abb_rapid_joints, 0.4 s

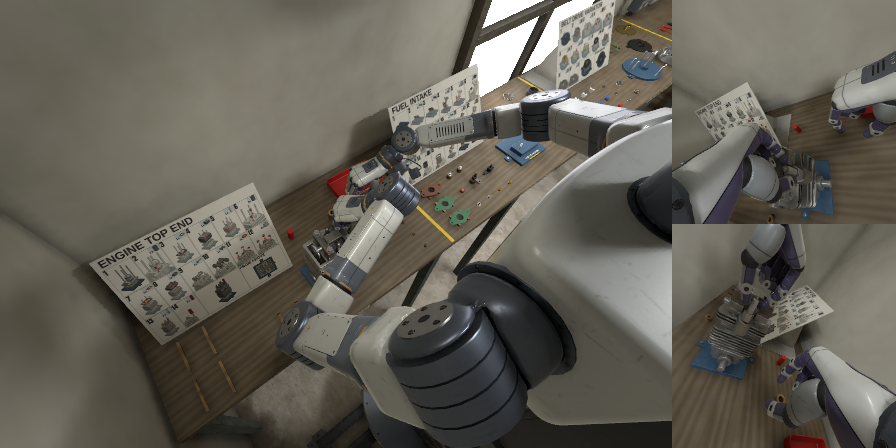R joints 55 33 -88 73 119 -32 -66, 541 -54 147, -1 24 -97, 27 94 23, 16, tips 23 25 125, 21 67 126, 7 44 74, -10 40 66, -21 39 60. L joints 30 15 -64 110 -4 -111 88, 450 45 220, 0 0 -100, -86 -50 0, 9, tips 15 -30 125, 15 -64 126, 7 -43 74, -10 -40 66, -21 -39 59. Torso joints 938. Base. Camera 88 344 950, 44 -31 -84, -58 -82 0
T_ROB_R: MoveAbsJ [55.2,33.1,-88.1,73.4,118.5,-32.1,-65.5], vmax, fine, tool0;
T_ROB_R: g_MoveTo 15.9;
T_ROB_R: Set_thumb [23.2,24.8,125.0];
T_ROB_R: Set_index [20.5,67.4,125.9];
T_ROB_R: Set_middle [6.6,44.0,74.3];
T_ROB_R: Set_ring [-10.0,40.2,65.8];
T_ROB_R: Set_little [-21.0,38.7,59.7];
T_ROB_L: MoveAbsJ [29.8,15.0,-63.9,109.9,-4.2,-110.8,88.3], vmax, fine, tool0;
T_ROB_L: g_MoveTo 9.2;
T_ROB_L: Set_thumb [15.0,-29.6,124.7];
T_ROB_L: Set_index [15.0,-64.4,125.6];
T_ROB_L: Set_middle [6.6,-43.3,74.2];
T_ROB_L: Set_ring [-9.7,-40.0,65.9];
T_ROB_L: Set_little [-20.8,-39.1,59.5];
Set_torso [938.3];
Set_base [0.0,0.0,0.0];

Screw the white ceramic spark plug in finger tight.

T_ROB_R: g_MoveTo 15.5;
T_ROB_R: Set_thumb [23.1,25.0,125.0];
T_ROB_R: Set_middle [6.5,44.0,74.4];
T_ROB_R: Set_ring [-10.2,39.9,65.2];
T_ROB_R: Set_little [-20.8,38.7,59.7];
T_ROB_L: MoveAbsJ [29.7,15.0,-64.0,110.0,-4.3,-110.9,88.2], vmax, fine, tool0;
T_ROB_L: g_MoveTo 0.4;
T_ROB_L: Set_thumb [15.0,-39.5,124.8];
T_ROB_L: Set_index [16.7,-54.1,125.7];
T_ROB_L: Set_middle [6.6,-43.2,74.2];
T_ROB_L: Set_ring [-9.7,-40.3,65.4];
T_ROB_L: Set_little [-20.7,-39.0,59.5];
Set_base [0.0,0.2,0.0];
